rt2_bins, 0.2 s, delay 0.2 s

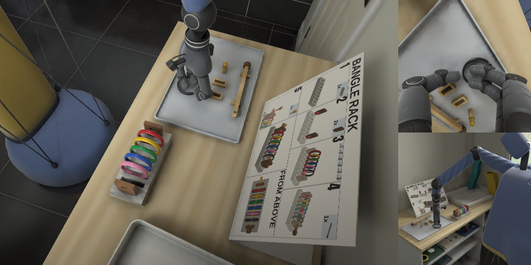R 732 32 24, 0 0 -100, -78 62 0, 15, tips 0 -19 158, 15 18 160, -15 18 160. Base. Camera 900 -469 678, -13 48 -86, 93 36 6

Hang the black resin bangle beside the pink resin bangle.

0 127 128 123 128 128 128 230 128 128 128 128 128 128 128 128 128 128 128 128
